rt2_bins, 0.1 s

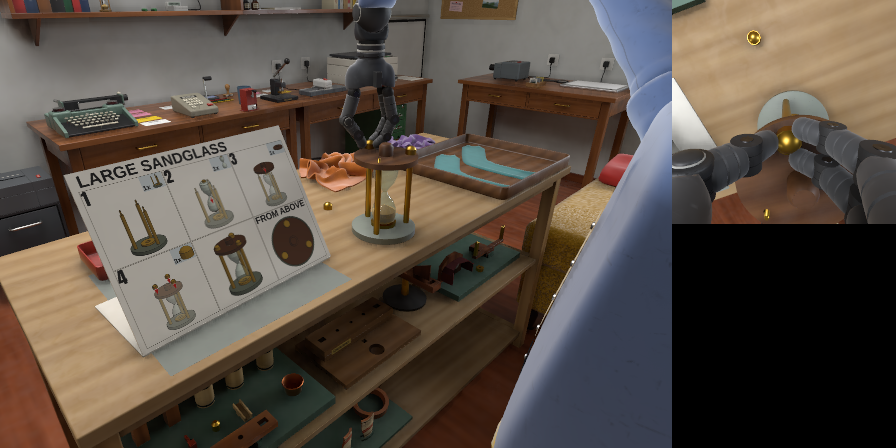R 686 -193 216, 0 0 -100, -46 -89 0, 10, tips 0 -17 176, 15 16 178, -15 16 178. Base. Camera 24 578 493, 63 -64 -44, -71 -70 -1

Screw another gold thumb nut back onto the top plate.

0 128 128 128 128 128 100 255 128 128 128 128 128 128 128 128 128 128 128 128
